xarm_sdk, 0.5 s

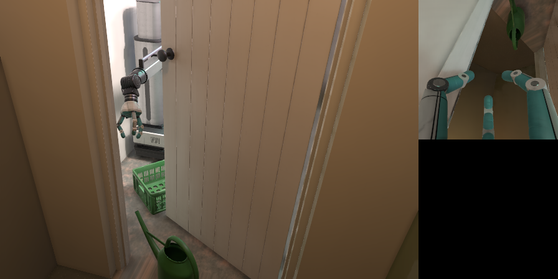R 130 -1021 704, 27 -63 -72, 96 24 15, 58, tips 0 -37 147, 31 18 147, -32 19 147. Camera 750 -2188 1435, -19 84 -50, 97 25 5
arm.set_servo_cartesian([129.6, -1021.3, 704.3, 168.3, 42.4, 96.2])
arm.set_gripper_position(345)
arm.move_thumb(0.0, -37.2, 146.9)
arm.move_index(31.5, 18.5, 146.9)
arm.move_middle(-31.6, 18.5, 146.9)

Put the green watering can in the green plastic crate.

arm.set_servo_cartesian([130.0, -1021.6, 659.2, 167.8, 43.3, 95.8])
arm.set_gripper_position(347)
arm.move_thumb(0.0, -37.0, 146.9)
arm.move_index(31.8, 18.7, 146.9)
arm.move_middle(-31.9, 18.8, 146.9)
